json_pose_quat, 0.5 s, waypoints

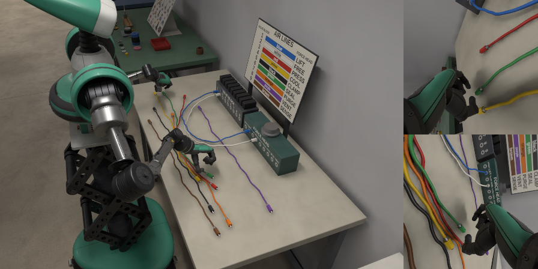R 372 -248 41, 22 -46 -86, 90 44 -1, 23, tips 17 21 107, 16 74 108, 7 44 74, -10 40 66, -21 39 60. L 367 461 38, -9 48 -87, -98 -21 -1, 11, tips 18 -29 106, 18 -65 108, 7 -43 74, -10 -41 66, -21 -39 60. Base. Camera 6 -1169 982, 27 74 -61, 94 -35 0
{"right": {"position": [0.372, -0.248, 0.041], "rotation": [0.220, 0.508, 0.820, -0.142], "gripper": 0.023, "thumb": [0.017, 0.021, 0.107], "index": [0.016, 0.074, 0.108], "middle": [0.007, 0.044, 0.074], "ring": [-0.010, 0.040, 0.066], "little": [-0.021, 0.039, 0.060]}, "left": {"position": [0.367, 0.461, 0.038], "rotation": [0.163, -0.752, 0.609, 0.194], "gripper": 0.011, "thumb": [0.018, -0.029, 0.106], "index": [0.018, -0.065, 0.108], "middle": [0.007, -0.043, 0.074], "ring": [-0.010, -0.041, 0.066], "little": [-0.021, -0.039, 0.060]}, "base": [0.000, 0.000, 0.000]}

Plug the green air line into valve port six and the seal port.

{"right": {"position": [0.383, -0.240, 0.040], "rotation": [0.220, 0.508, 0.821, -0.142], "gripper": 0.048, "thumb": [0.017, 0.004, 0.124], "index": [0.015, 0.091, 0.126], "ring": [-0.010, 0.041, 0.066], "little": [-0.021, 0.039, 0.059]}, "left": {"position": [0.367, 0.461, 0.037], "thumb": [0.018, -0.028, 0.107], "index": [0.017, -0.065, 0.108], "middle": [0.007, -0.044, 0.074], "ring": [-0.010, -0.041, 0.065]}}
